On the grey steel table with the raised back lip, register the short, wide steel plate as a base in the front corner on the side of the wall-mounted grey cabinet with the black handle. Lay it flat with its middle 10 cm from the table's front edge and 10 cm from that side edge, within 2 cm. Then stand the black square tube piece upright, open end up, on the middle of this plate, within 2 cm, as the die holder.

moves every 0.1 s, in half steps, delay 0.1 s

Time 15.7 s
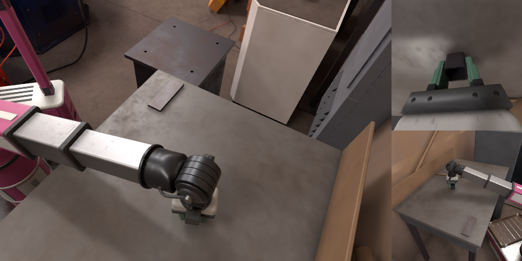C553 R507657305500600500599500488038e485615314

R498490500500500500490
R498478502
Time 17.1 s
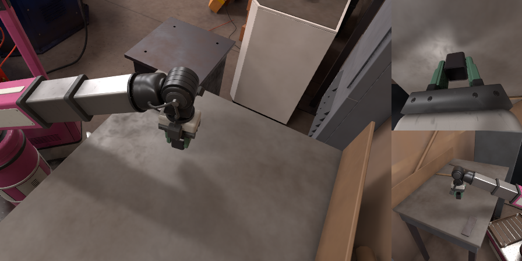C553 R496645354500600499595500469038e473605359

R473498606502514500500
R473498606502512500500
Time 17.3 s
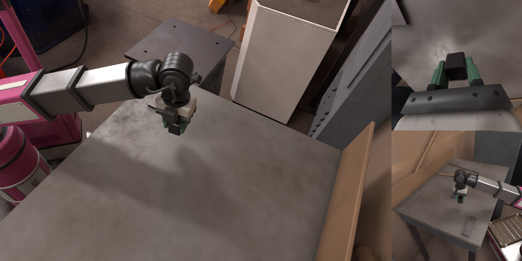C553 R494645366500600500593500464038e470605369

R472500608500512500500
R472502608500514500500
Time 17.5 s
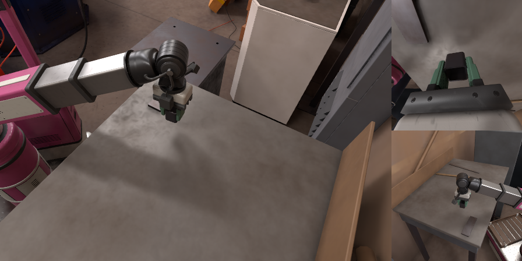C553 R491645378500600500592500460038e468605379

R475508604502512500500
R475514601502510498500
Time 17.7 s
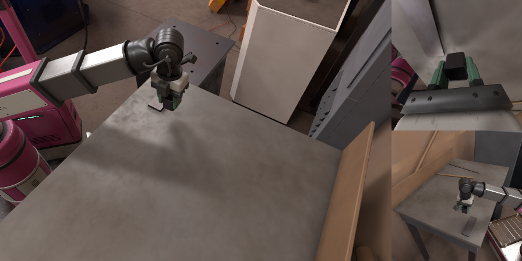C553 R488646390500600499590500456038e465606389

R478522581
R486526551500504500500
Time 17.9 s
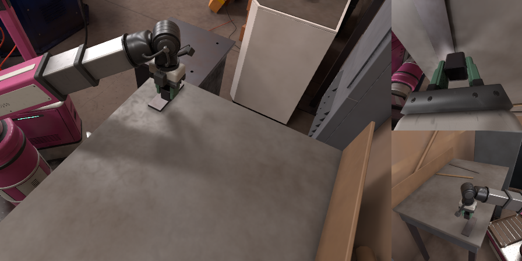C553 R486647401500600500588500452038e462608399

R494528524
R498526506
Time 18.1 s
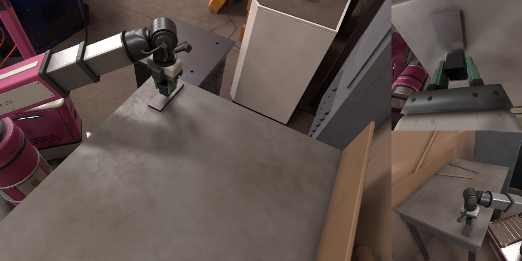C553 R484651407500600499587500451038e460611404

R498518498
hold
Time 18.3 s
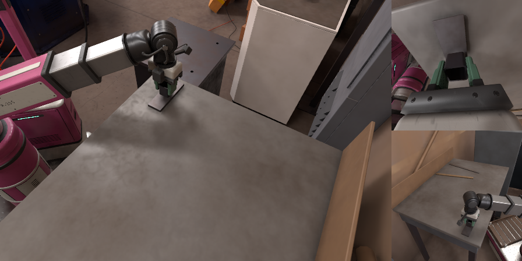C553 R484654408500600499587500451038e460614405

R498500498
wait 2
R498496498
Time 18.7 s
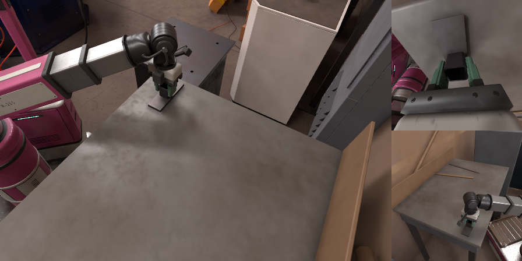C553 R484655408500600500587500451038e460614405

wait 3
R498498498500500500532
hold
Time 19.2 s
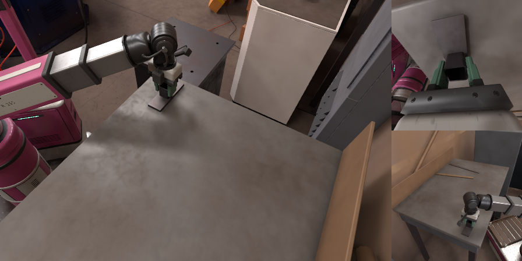C553 R484655408500600500587500451038e460614405

hold
hold
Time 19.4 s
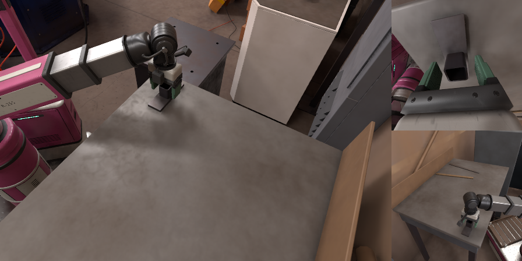C553 R484655408500600500587500451070e460614405

R498490498
R498478498
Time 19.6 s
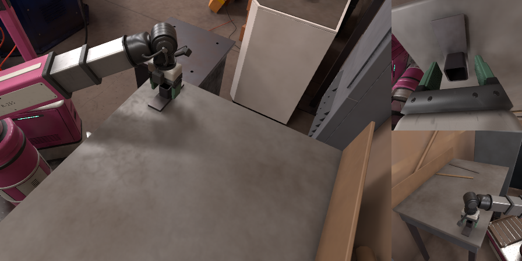C553 R484655408500600500587500451070e460614405

R498458500502500498508
R500432500502500496500
